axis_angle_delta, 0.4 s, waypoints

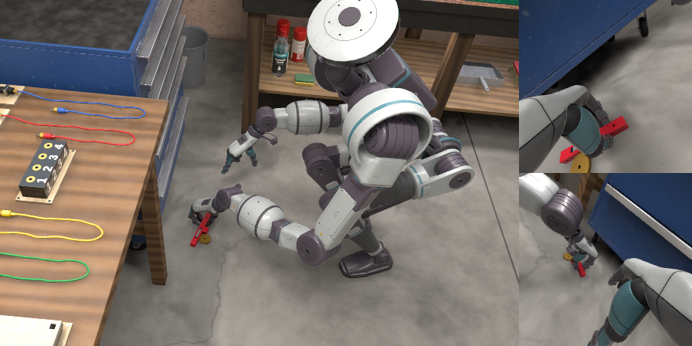R 453 -364 178, -1 0 -100, 99 15 -1, 84, tips 21 -13 151, 22 127 154, 8 54 93. L 622 -218 21, 0 0 -100, -86 50 0, 16, tips 21 -40 152, 30 -76 154, 6 -77 154. Base. Camera 801 1134 1734, -20 -67 -72, -97 21 7

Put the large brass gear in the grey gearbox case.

right thumb: 0.1 0.1 0.0; index: 0.0 0.2 -0.1; middle: 0.0 -0.1 0.0
left position: -0.1 -0.1 0.5; rotation: -0.69 0.66 0.30 0.1; gripper: 0.1; thumb: 0.3 -2.8 -1.0; index: 0.0 1.8 -0.6; middle: 0.0 1.0 -0.4
